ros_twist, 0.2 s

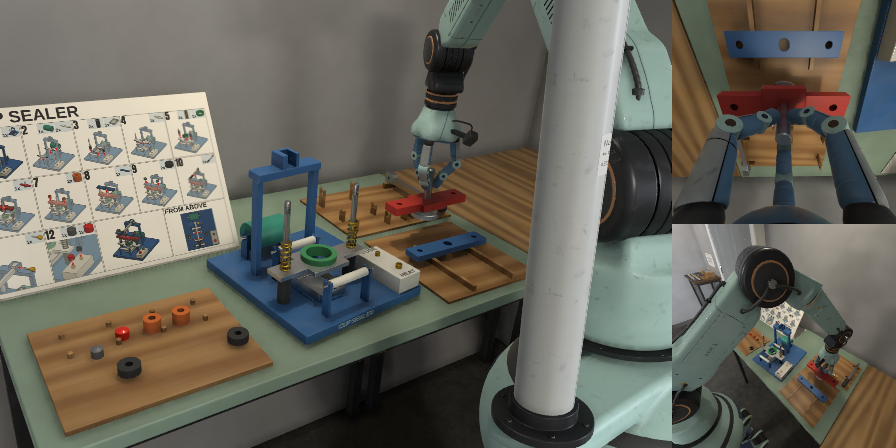R 476 -214 131, 0 0 -100, 55 84 0, 9, tips 0 -14 145, 11 6 146, -10 6 146. Base. Camera -325 650 571, 71 -56 -43, -60 -80 7

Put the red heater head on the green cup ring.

twist: {linear: {x: -0.020, y: 0.008, z: 0.168}, angular: {x: 0.00, y: 0.00, z: 0.00}}
gripper: {position: 0.008}
thumb: {thumb_x: 0.000, thumb_y: 0.000, thumb_z: 0.000}
index: {index_x: 0.000, index_y: 0.000, index_z: 0.000}
middle: {middle_x: 0.000, middle_y: 0.000, middle_z: 0.000}
cmd_vel: {linear: {x: 0.000, y: 0.000}, angular: {z: 0.00}}
